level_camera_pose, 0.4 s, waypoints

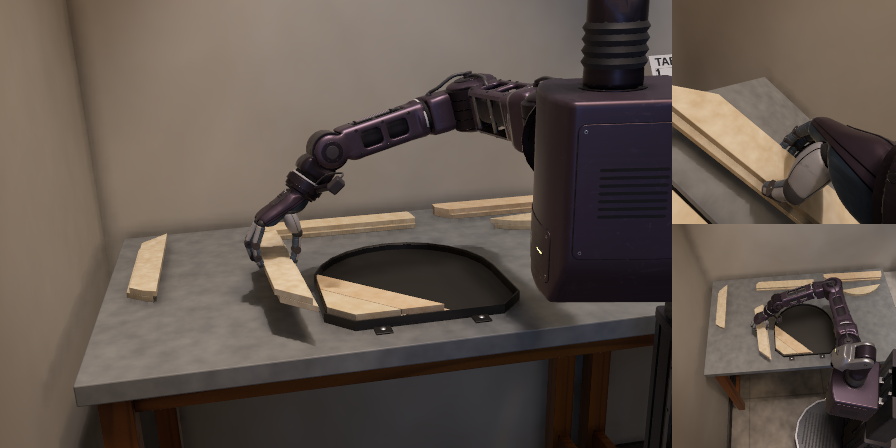R -122 443 1154, -2 100 -8, -96 -4 -27, 43, tips 14 12 105, 18 68 105, 3 68 105, -11 68 102, -23 71 92. Base. Camera 527, -2 32 95, 100 5 0
R470611539498600492404496473043t500500500i500500500m500500500r500500500l500500500 B500500500

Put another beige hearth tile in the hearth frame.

R489610539496599488414490449030t501537487i500479496m501487497r500495499 B500499500
